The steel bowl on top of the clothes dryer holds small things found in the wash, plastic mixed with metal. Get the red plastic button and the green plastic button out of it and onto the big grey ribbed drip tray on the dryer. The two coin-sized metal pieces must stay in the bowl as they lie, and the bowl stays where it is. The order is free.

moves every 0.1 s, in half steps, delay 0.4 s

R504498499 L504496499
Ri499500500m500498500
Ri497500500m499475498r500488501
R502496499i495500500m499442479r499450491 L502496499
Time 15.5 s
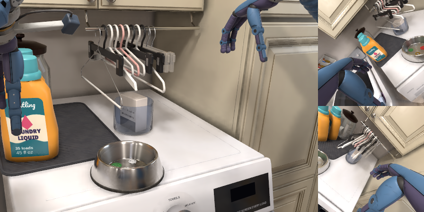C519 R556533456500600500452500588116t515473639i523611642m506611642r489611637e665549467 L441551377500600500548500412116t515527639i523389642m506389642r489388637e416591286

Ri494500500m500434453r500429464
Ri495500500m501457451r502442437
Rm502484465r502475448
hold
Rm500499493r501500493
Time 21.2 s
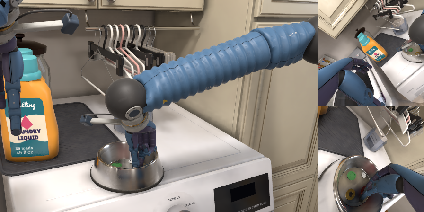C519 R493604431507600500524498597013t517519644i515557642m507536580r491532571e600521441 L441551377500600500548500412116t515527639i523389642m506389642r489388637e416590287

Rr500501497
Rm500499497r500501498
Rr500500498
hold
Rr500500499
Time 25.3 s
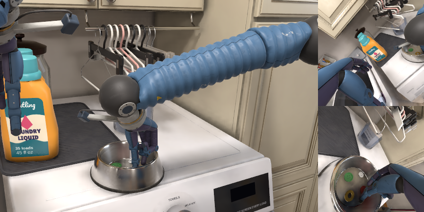C519 R493603431508600499537498593017t516518645i515565642m506534580r492531571e597521440 L441551377500600500548500412116t515527639i523389642m506389642r489388637e416590287

Rt499505500i500495500
Rt499505500i500495500
Rt499505500i500494500
Rt499503500i500497499m501500500r500500499
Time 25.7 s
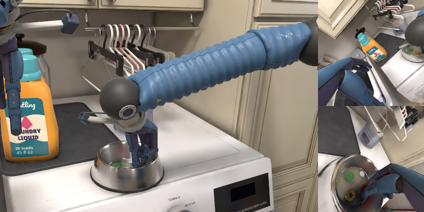C519 R493604430508600499537498593012t516521644i515561642m506535580r492531571e597521441 L441551377500600500548500412116t515527639i523389642m506389642r489388637e416590287

Rm501500498r500501497
Rm500500497
Rr500501497
hold
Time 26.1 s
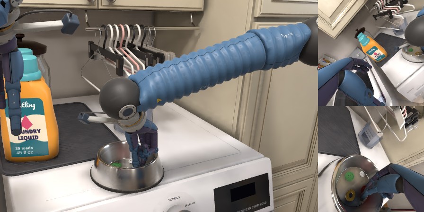C519 R493604430508600499537498593009t516522644i515557643m506535580r492531571e597521441 L441551377500600500548500412116t515527639i523389642m506389642r489388637e416590287

Rm501500497
R504498501
R504496501
R504492499
R502486499
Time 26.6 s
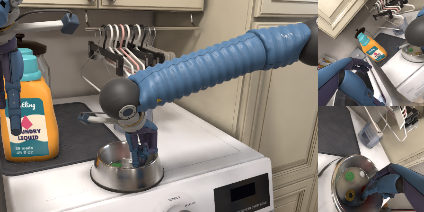C519 R493604430508600499537498593009t516522644i515557642m506535578r491533566e597521441 L441551377500600500548500412116t515527639i523389642m506389642r489388637e416590287

R498478501t498503500i500497499
R489470503
R478456507
R466446514500498500500
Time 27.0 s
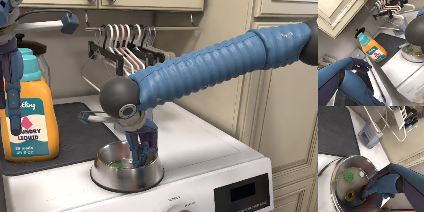C519 R494603430508600499537498593007t517523644i515557642m506535578r491533566e597521441 L441551377500600500548500412116t515527639i523389642m506389642r489388637e416590287

R449444522500488500500e466494473
R434452533501478502500
R430466540501470504500e465524493
R433482543500466506500e469550515
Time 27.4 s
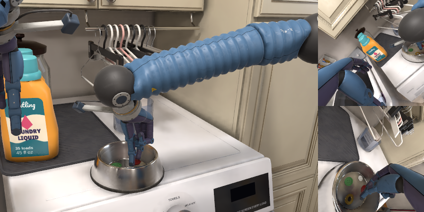C519 R490597432508600499537498593007t516524644i515557642m506535577r491533566e596520439 L441551377500600500548500412116t515527639i523389642m506389642r489388637e416590287

R441494547502466507500e474556520
R446506548502466507500e478558521
R453524548500466508500e486568530
R462542550500466508500e493572535
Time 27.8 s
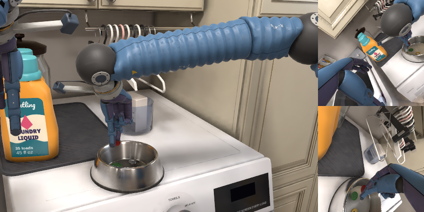C519 R475588439507600500521499598007t517524644i515556642m506535577r491533566e590520435 L441551377500600500548500412116t515527639i523389642m506389642r489388637e416590287

R476556547502470507500e500564533
R485560542503474505500
R493554529501484504500
R499538520
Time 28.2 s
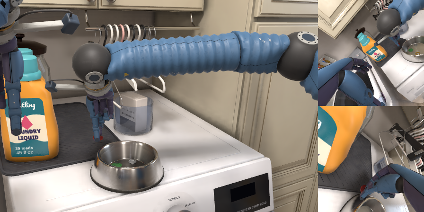C519 R464591449503600501496499600007t517524644i515556642m506535577r491533566e588531440 L441551377500600500548500412116t515527639i523389642m506389642r489388637e416590287

R502520509
R501506502
R502500499
hold
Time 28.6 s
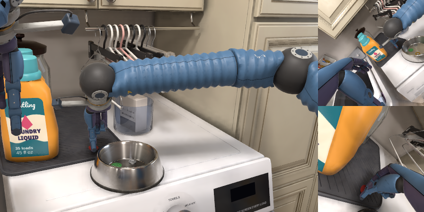C519 R460603457500600502481498598007t517524644i515556642m506535577r491533566e589541446 L441551377500600500548500412116t515527639i523389642m506389642r489388637e416590287

hold
hold
Rt498500500i500501500m500500499r500499501
Rt498496500i500506500m500499501r500499503
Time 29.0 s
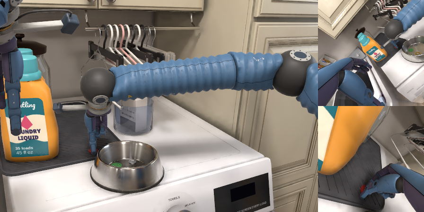C519 R460605458500600502481498598007t517524644i515556642m506535577r491533566e589542447 L441551377500600500548500412116t515527639i523389642m506389642r489388637e416590287

R504496499t498494500i500509501m500500502r500499504
Rt498494500i500508501m500500502
R502496499t498494499m500500502
Rt498495500
Rt498496500
Rt498496500
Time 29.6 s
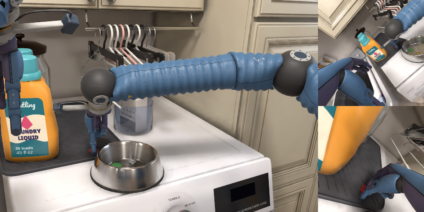C519 R460605458500600502481498598013t516521645i515564642m506534579r492531570e589542447 L441551377500600500548500412116t515527639i523389642m506389642r489388637e416590287

hold
R505490497t498497499
R507472487
R510452478500502500500t498500500
R517440467500516502500t499501500
R525440459501530504500
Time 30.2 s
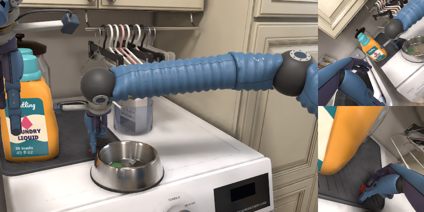C519 R460605458500600502481498598018t516516645i515566643m506534580r492531570e589542447 L441551377500600500548500412116t515527639i523389642m506389642r489388637e416590287

R528448455501536504500
R527458457501538504500
R527472466499538504500t499500500
R528484470499538504500
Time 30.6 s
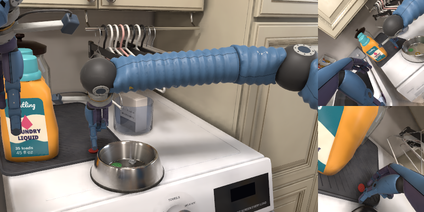C519 R461598454499600502486498599018t515516644i515566643m506534580r492531570e590538445 L441551377500600500548500412116t515527639i523389642m506389642r489388637e416590287

R539496467499538504500e491486485
R553502460501534502500e503464480
R555502460502522500500e510466486
R546500466500510500500e511482497
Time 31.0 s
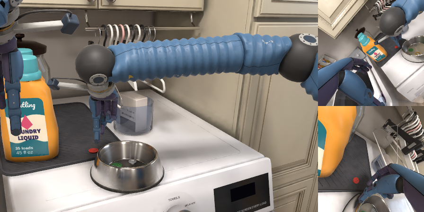C519 R466589446496600503513497599018t516517644i515566643m506534580r492531570e589531442 L441551377500600500548500412116t515527639i523389642m506389642r489388637e416590287

R528500480
hold
hold
hold
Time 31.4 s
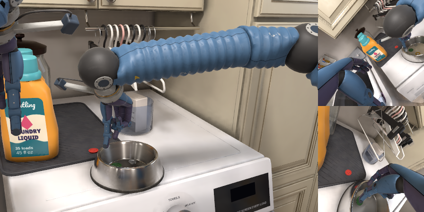C519 R475590438494600505535497594018t516517644i515566643m506534580r492531570e592525439 L441551377500600500548500412116t515527639i523389642m506389642r489388637e416590287

hold
hold
hold
hold
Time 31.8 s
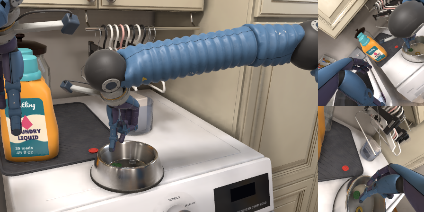C519 R479590436494600505536498593018t516517644i515566643m506534580r492531570e593524440 L441551377500600500548500412116t515527639i523389642m506389642r489388637e416590287

hold
R502512499500502500500
R502528499500504500500
R500540498500506500500
R502542500
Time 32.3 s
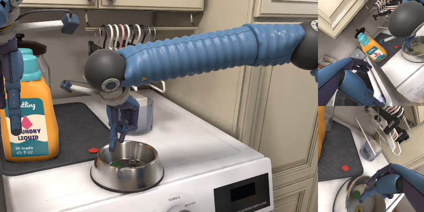C519 R479590436494600505536498593018t516517644i515566643m506534580r492531570e593524440 L441551377500600500548500412116t515527639i523389642m506389642r489388637e416590287

R502536500500502502500
R504528499
R504520499
R502514499t499502500i500497500
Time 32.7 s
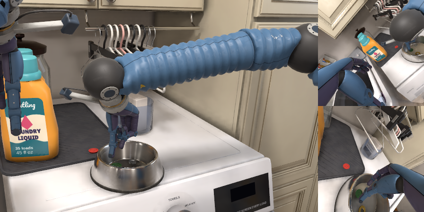C519 R478596436495600505539498592018t516517644i515566643m506534580r492531570e592526441 L441551377500600500548500412116t515527639i523389642m506389642r489388637e416590287

R502508499t499505500i500494500
R502506499t499505500i500494500
Rt499505500i500494500
Rt499505500i500494500
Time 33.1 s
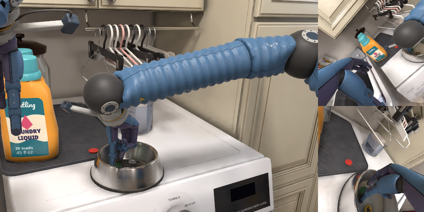C519 R478603436494600504540498592018t516517644i515566643m506534580r492531570e591530442 L441551377500600500548500412116t515527639i523389642m506389642r489388637e416590287

Rt499505500i500494500
Rt499501500i500498499
Rt499503500i500496498m501500499r500500498
Rm501500497r500501497
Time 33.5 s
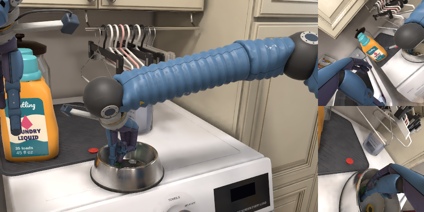C519 R478604436494600504540498592012t516520644i515560643m506534580r492531570e591531442 L441551377500600500548500412116t515527639i523389642m506389642r489388637e416590287

Rr500501497
Rm500500497
hold
hold
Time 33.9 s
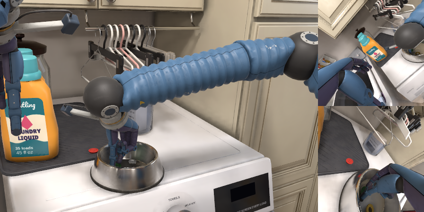C519 R478604436494600504540498592010t516521644i515557642m506534579r492531569e591531442 L441551377500600500548500412116t515527639i523389642m506389642r489388637e416590287

R504498501
R504494501
R502492499
R502486499
R502476499
R504464499
R502446500
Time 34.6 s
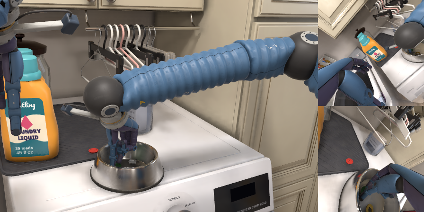C519 R478604436494600504540498592008t516522644i515555642m506534578r491532567e591531442 L441551377500600500548500412116t515527639i523389642m506389642r489388637e416590287

R495434505500496498500
R472438520500484498500
R450454533499472498500
R441474539499466496500
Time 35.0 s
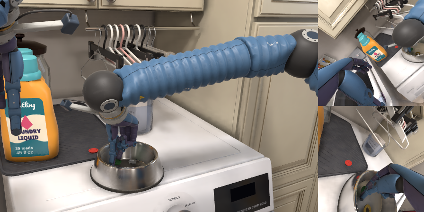C519 R478600436494600505540498592008t516522644i515556642m506534578r491532567e591529442 L441551377500600500548500412116t515527639i523389642m506389642r489388637e416590287

R439490538501464496500e462554505
R441498537500464498500e462580519
R445508538500466498500e464574513
R447518536500466498500i500497499m501500497r500500499e464564505
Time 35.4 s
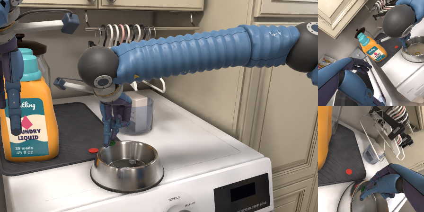C519 R472588440495600503530498596008t516522644i515556642m506534578r491532567e590525439 L441551377500600500548500412116t515527639i523389642m506389642r489388637e416590287

R451536531500466498500e465578510
R464554522500470500500e476576514
R480566514502476500500t498502500m500500498
R495560505502486500500
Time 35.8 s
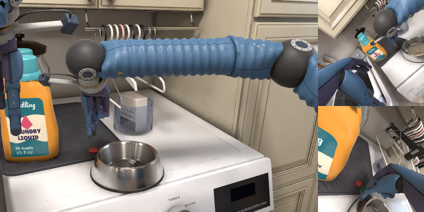C519 R459588448498600502505498600008t516522644i515555642m506535578r491532567e584536441 L441551377500600500548500412116t515527639i523389642m506389642r489388637e416590287

R500542500
R502522499
R502510499
hold
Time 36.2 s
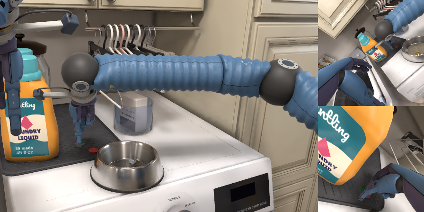C519 R451599453500600502483498599007t517522644i515555642m506534577r491532566e580549444 L441551377500600500548500412116t515527639i523389642m506389642r489388637e416590287

R504498499
hold
hold
hold
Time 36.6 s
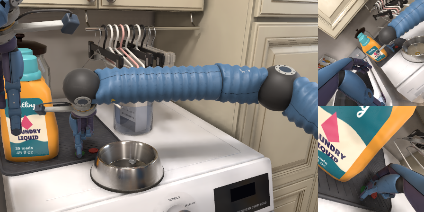C519 R451605453500600502481498598007t516522644i515555642m506535577r491532566e580552445 L441551377500600500548500412116t515527639i523389642m506389642r489388637e416590287

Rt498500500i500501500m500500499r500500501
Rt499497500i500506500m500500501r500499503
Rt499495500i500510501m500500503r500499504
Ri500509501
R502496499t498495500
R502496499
